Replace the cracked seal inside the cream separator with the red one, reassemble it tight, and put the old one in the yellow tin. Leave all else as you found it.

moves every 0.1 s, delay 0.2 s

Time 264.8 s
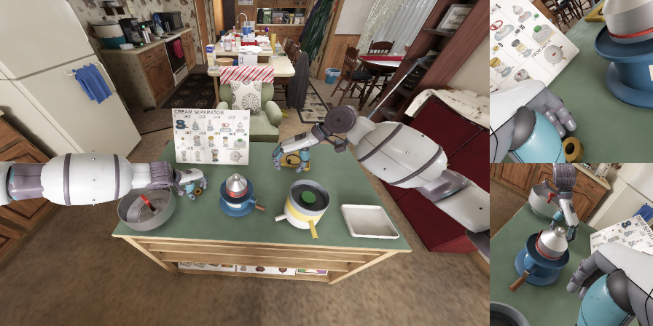C545 R547624366500600500404500526056t521520653i530596655m506596654e646593281 L446669369500600500450500413053t521479653i530406655m506405655e351559287 E500545

Lt500495500i500503500m500504500
Lt500493500i500505500m500505500
Lm500505500
Lt500495500i500505500m500505500
Lt500496500i500505500m500505500
Li500505500m500505500
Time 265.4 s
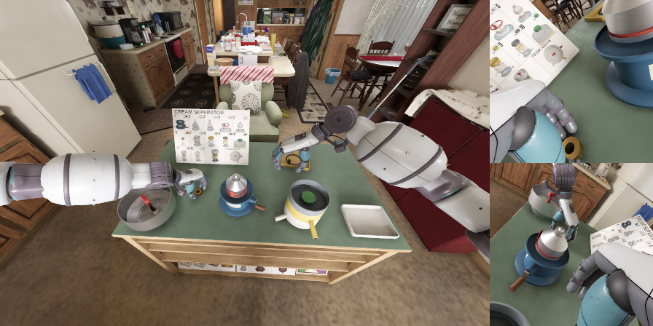C545 R547624366500600500404500526056t521520653i530596655m506596654e646593281 L446669369500600500450500413041t522472653i530411655m506411655e351559287 E500545

Lt500496500i500505500m500505500
Lt500496500i500505500m500505500
Lt500496500i500505500m500505500
Lt500501500i500505500m500501500
Lt500496499i500502499m500502499
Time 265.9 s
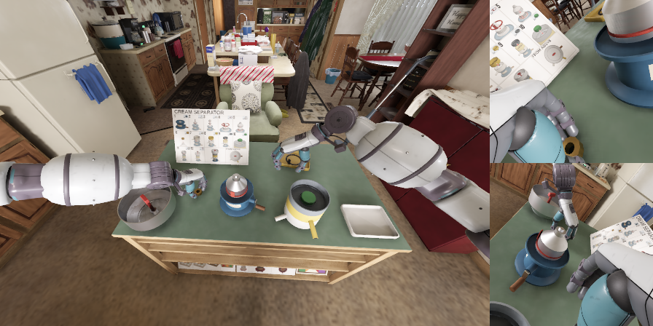C545 R547624366500600500404500526056t521520653i530596655m506596654e646593281 L446669369500600500450500413031t522468654i530418655m506417655e351559287 E500545

Lt501486497i500507498m500505498
Lt502477494i500510496m500507497
Lt501482496i500509498m500506498
Lm500507498
Li499509498
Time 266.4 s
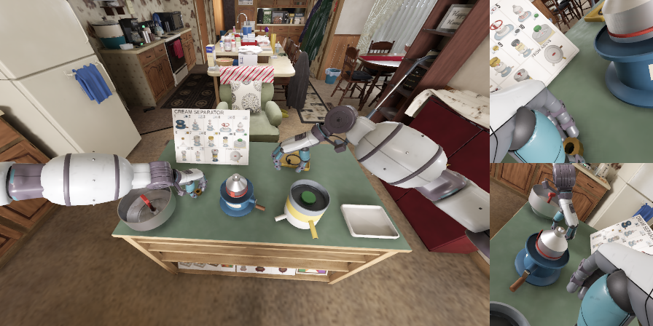C545 R547624366500600500404500526056t521520653i530596655m506596654e646593281 L446669369500600500450500413026t522466653i530420654m506418655e351559287 E500545

L500499500
L500498501
L500495501
L500493501
L500492500
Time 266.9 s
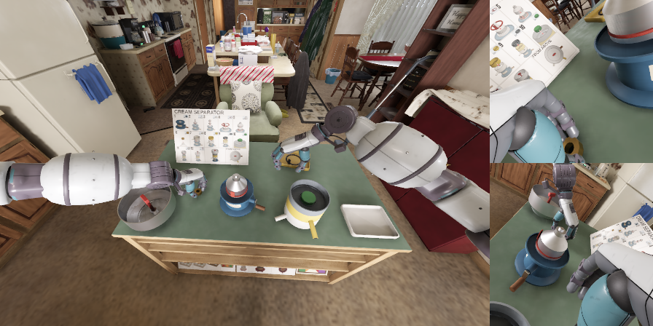C545 R547624366500600500404500526056t521520653i530596655m506596654e646593281 L446668369500600500450500413027t522466653i530420654m505418655e351559287 E500545

L500492500
L500492500t501482495i500511497m501508497
L500493500t501479494i500512496m501509497
L500495500t501477493i499513496m501510496
L501497500i499513496
